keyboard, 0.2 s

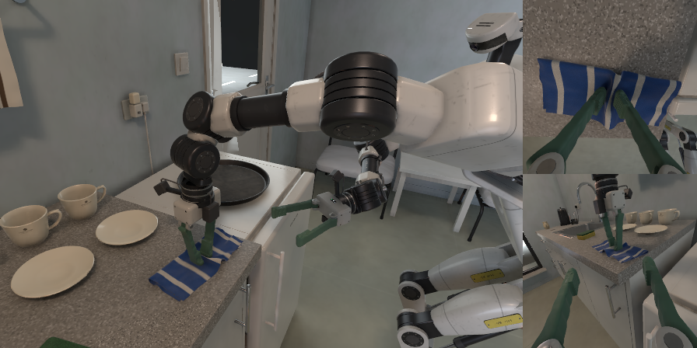R 85 452 621, -89 10 -44, -44 0 90, 110. L -119 487 542, 0 100 0, 53 0 85, 15. Camera 1412, 2 45 89, 100 -4 0

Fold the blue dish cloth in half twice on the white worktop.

L> s1
